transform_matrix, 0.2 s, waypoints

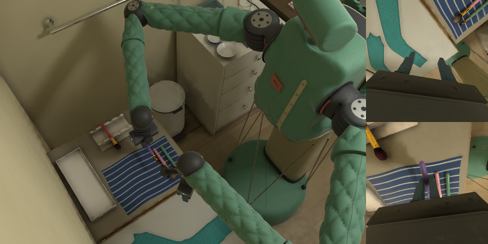R 638 -236 870, 0 0 -100, -100 -2 0, 11. L 631 83 1014, 0 0 -100, -83 -56 0, 59. Base. Camera 908 455 2224, -29 -44 -85, -84 55 0
right matrix: 0.019 -1.000 0.004 0.638 -1.000 -0.019 -0.002 -0.236 0.002 -0.004 -1.000 0.870; gripper: 0.011
left matrix: 0.564 -0.826 -0.002 0.631 -0.826 -0.564 0.003 0.083 -0.004 0.000 -1.000 1.014; gripper: 0.059
base: 0.000 0.000 0.000

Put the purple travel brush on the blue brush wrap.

right matrix: 0.019 -1.000 0.001 0.618 -1.000 -0.019 0.000 -0.214 0.000 -0.001 -1.000 0.866; gripper: 0.009
left matrix: 0.444 -0.896 -0.002 0.615 -0.896 -0.444 0.005 0.072 -0.005 0.000 -1.000 0.984; gripper: 0.056
